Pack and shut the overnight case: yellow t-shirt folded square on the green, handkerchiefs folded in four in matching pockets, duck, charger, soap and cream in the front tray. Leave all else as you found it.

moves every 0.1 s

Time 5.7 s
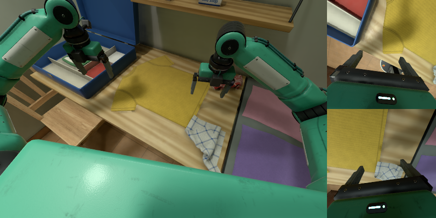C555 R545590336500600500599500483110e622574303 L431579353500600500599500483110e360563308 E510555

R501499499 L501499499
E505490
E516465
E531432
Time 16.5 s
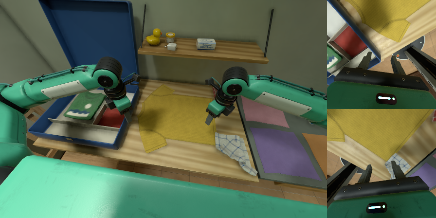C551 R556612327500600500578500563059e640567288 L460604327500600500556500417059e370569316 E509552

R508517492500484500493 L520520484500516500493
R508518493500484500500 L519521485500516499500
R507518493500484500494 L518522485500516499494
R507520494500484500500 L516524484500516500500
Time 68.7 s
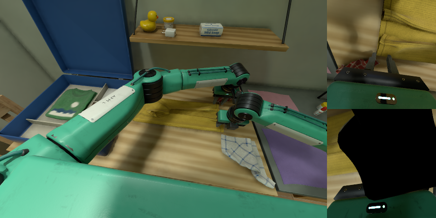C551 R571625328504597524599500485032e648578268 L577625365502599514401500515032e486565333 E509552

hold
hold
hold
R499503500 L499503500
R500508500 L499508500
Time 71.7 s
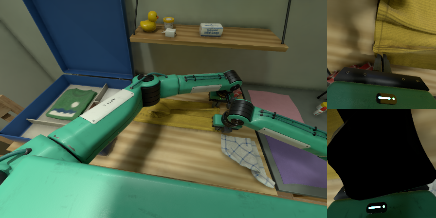C551 R569633329504597524599500485005e647583269 L574634366502599514401500515004e484570333 E509552

hold
R498504499
hold
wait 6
R495494499503500500500 L494493500503500500500
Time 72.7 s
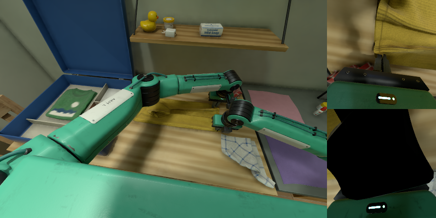C551 R569633329504597525599500485002e647583269 L574634366503599514401500515003e483570333 E509552

R491484500507500499500e500495505 L491483500507500499500e487488509
R490476500509500498500 L489476499509500498500
R490474499508500498500 L489474497509499499500
R489475498508500499500 L488474497508499499500
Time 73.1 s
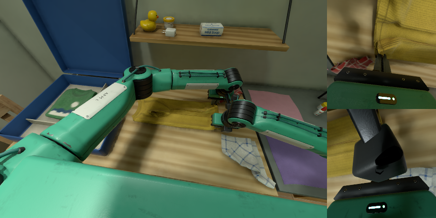C551 R566626329505594534599500485002e646581271 L571626365504597524401501515003e476564337 E509552

R488477499507500499500 L488476498507500499500
R485478500506500499500 L486476500506500499500
R482478500506500499500 L483476500506500499500
R481479500506500499500 L482477500507500499500
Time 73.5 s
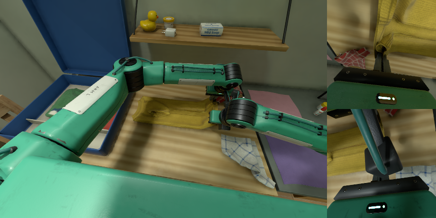C551 R560615329506589544599501485002e643581277 L565615365506593536401500515003e468558341 E509552

R481479500506500499500 L483480499507500499500
R481481500506500498500 L482481500506500499500
R480483500506500498500 L480483501505500499500
R478485501e481496525 L479484502504500499500e480488505
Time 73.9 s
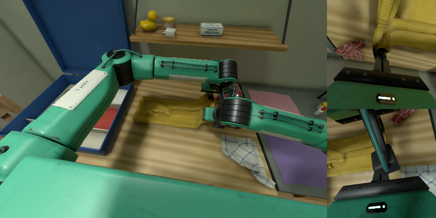C551 R552607329508585552599500485002e636581286 L557607365507589544401501515003e460554343 E509552

R476485501502500499500e480487529 L477485502
R475485502501500498500e480476532 L475486502501500499500
R474486501501499498500e477468532 L474486502501500498500
R473486501501499498500e478470529 L474487502501500498500
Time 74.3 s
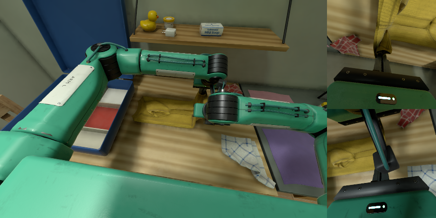C551 R542601330510584554599498485002e627572300 L547601366509588546401502515003e449549345 E509552

R474487501501500499500e475473526 L474488501501500499500
R475488501501500499500e477473523 L476489502501500499500
R477490501501500498500e476471521 L476490502501499498500
R480491501501500498500e478471517 L479491501501499498500
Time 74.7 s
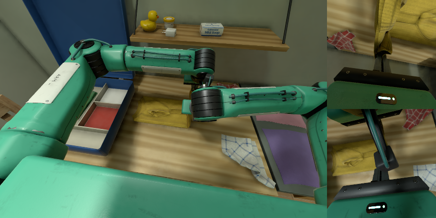C551 R531597331512582555599496485002e616559311 L537596368511587548401504515003e438547346 E509552

R483492501e483474512 L483492500501500499500
R490495500501500499500e490483507 L491495500
Re497495502
L500501499
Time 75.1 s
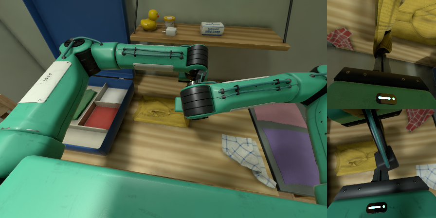C551 R527594331513582556599495485002e611551314 L532593368512587548401505515003e433546346 E509552

hold
hold
R499499499
hold
R495499500e496495502 L494500500500500499500
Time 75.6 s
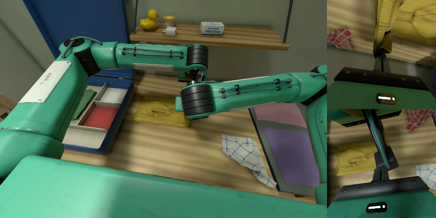C551 R527594331513582556599495485002e611551314 L532593368512587548401505515003e433546346 E509552

R486500502499500499500e485485507 L485500501500500498500
R477501503498500498500e475479512 L477500502499500498500e475504498
R473501503498500497500e470477513 L474499503499500498500
R472500503e469476512 L473498503499500497500
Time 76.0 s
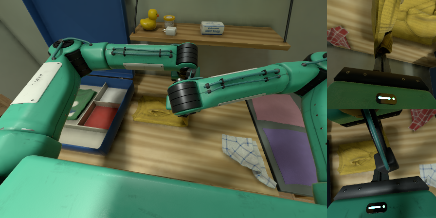C551 R519594333515582555598492485002e601543319 L524593369514587548401508515003e424547344 E509552

R472503503499500498500e468478510 L472503503
R473501504499500498500e468481508 L473501505499500498500
R473500503499500498500e470492508 L474502505498500498500
R474501503499500498500e471498507 L474503504498500498500
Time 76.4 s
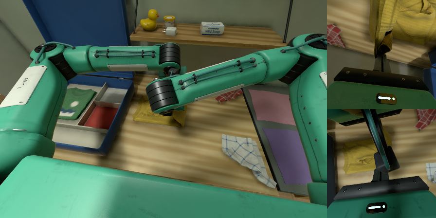C551 R507595335518583553598488485002e587535323 L513595371517587546402512515003e411549342 E509552

R475502503498500498500e471495505 L475504503498500498500
R477504503498500498500e472489503 L477505502498500497500
R478506504498500498500e473489502 L479506502498500497500
R479509504497500498500 L479509503497501497500
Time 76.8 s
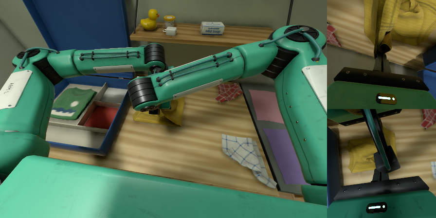C551 R497597337521584551598485485002e574531324 L502597373521588543402516514003e399551338 E509552

R479511504496500497500 L479511504496501498500
R480514504496500497500 L479513505496501497500
R481516504497500498500 L480514505497500497500
R481517504497501498500 L480515505497500497500
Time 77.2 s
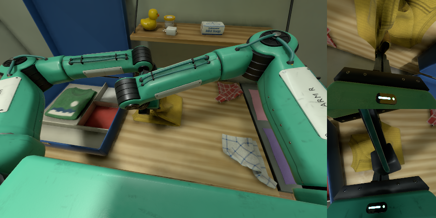C551 R488603339525585546597480485002e564535326 L493603375525589538403521515003e390555332 E509552

R482516504497501497500 L482517505497501498500
R482515504497500498500 L482517505496501498500
R481516504496500498500 L481518504496501498500
R481518504495501498500 L481519504496501497500
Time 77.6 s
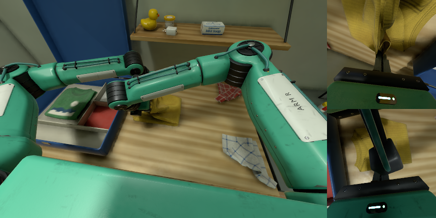C551 R481610341528587541596476486002e554541326 L486609378528590533404524515003e382559328 E509552

R482519504495501498500e476513498 L482520504495501498500
R484519504495501499500 L484519504494501498500e490505492
R486518503495501499500 L486517503495501498500
R491512501497501499500 L491511502496501499500
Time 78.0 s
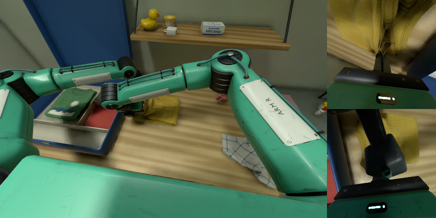C551 R472619343532589533595471486002e545547325 L477619380532591525405529514003e378562324 E509552

R496505500 L496505500
hold
hold
hold
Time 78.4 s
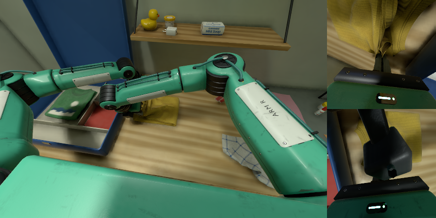C551 R471621344532589532595471486002e543548325 L476621380532592523405529514003e377563323 E509552

hold
hold
R502499499 L502499499
hold
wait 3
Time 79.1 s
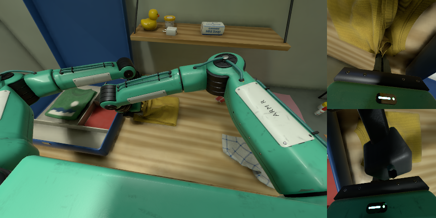C551 R471621344532589532595471486002e543548325 L477621380532592523405529514003e378563324 E509552

R497502500498501502500 L497502500499501501500
R494506501498501504500 L494505501498501503500
R491507501498501504500 L492506502498501504500
R491506501498500504500 L491506502498501504500
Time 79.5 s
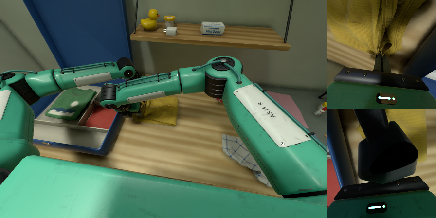C551 R468624344528591529596475485002e543551325 L474623381528594520404525515003e378563324 E509552

R492506500498500505500 L492506501498500504500
R494505499498501504500 L494505500498500504500
R497502500 L497502500499501503500
R499500499499500501500
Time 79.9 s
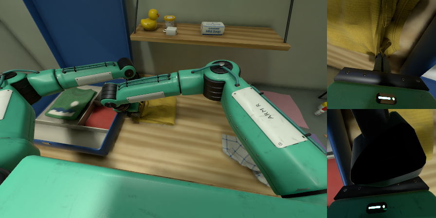C551 R466625345525593526597479485002e543553325 L471625382524595518403521515003e379563324 E509552

hold
hold
hold
hold
R499499500500500502515 L499499499499500502514
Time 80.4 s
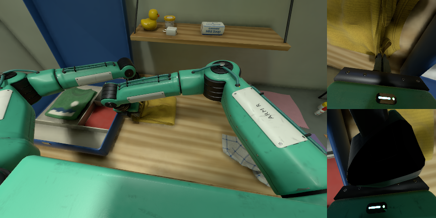C551 R466626345524594526597479486006e543553325 L471625382523596518403521515003e379563324 E509552

R498500500500500503517 L497499499499500503516
R497500500499500504500 L497499500499500504500
R496499500499501504511 L496499500500500504511
R496499500499501504500 L496499500500500504500
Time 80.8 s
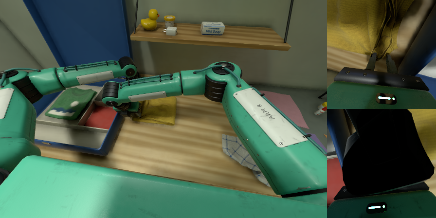C551 R464626345519595525598484485030e544555325 L469625382519597516402516515030e380562325 E509552

R495499500500500504500 L495500500499500504500
R494499500500500503500 L494499500499500503500
R493498499500500502500 L493498500500500502500
R491498499500500502500 L491498500500500502500
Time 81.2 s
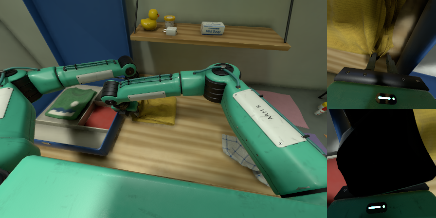C551 R461626345515596524598488485030e544556325 L466625383514598516402512515030e380561325 E509552

R490498500501500502500 L490498500500500502500
R493497501501500502500 L493496500501500502500
R496495500501500502500 L496495499502500502500
R500490499502499501500 L500491498503500501500
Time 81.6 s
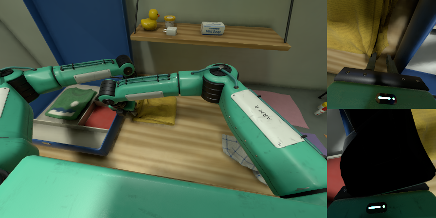C551 R458624346512596525598491485030e542556325 L463624383511598517401509515030e379560324 E509552

R502486498504499500500 L503486497504500500500
R504482497505500500500 L504482497504499500500
R505480496505500500500 L505480497504499501500
R506480497504500500500e505485501 L506481497504500501500e500491501
